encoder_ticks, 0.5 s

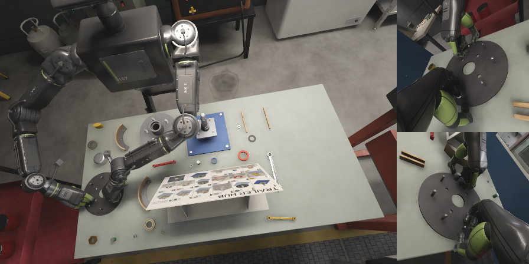R joints 36 61 -47 82 100 -56 -60, 475 -348 850, 1 0 -100, 49 87 0, 11, tips 18 29 106, 17 66 108, 6 43 75, -10 40 66, -21 39 60. L joints 66 -5 -92 67 54 -46 23, 473 -197 853, 0 0 -100, -54 84 0, 17, tips 17 -25 106, 17 -70 108, 6 -43 75, -10 -40 66, -21 -39 60. Torso joints 473. Base. Camera 653 248 1761, -41 -5 -91, 13 99 -11
2460,2748,1508,2981,3182,1407,1369,11,18,29,106,17,66,108,6,43,75,-10,40,66,-21,39,60,2798,1994,1005,2808,2657,1526,2308,17,17,-25,106,17,-70,108,6,-43,75,-10,-40,66,-21,-39,60,473,0,0,2048

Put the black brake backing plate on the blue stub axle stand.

2461,2748,1508,2983,3180,1407,1371,2,17,34,106,18,56,108,7,43,74,-11,40,66,-21,39,59,2800,1995,1005,2812,2655,1523,2311,6,17,-31,106,18,-59,108,7,-43,74,-10,-41,66,-21,-39,60,473,0,0,2048
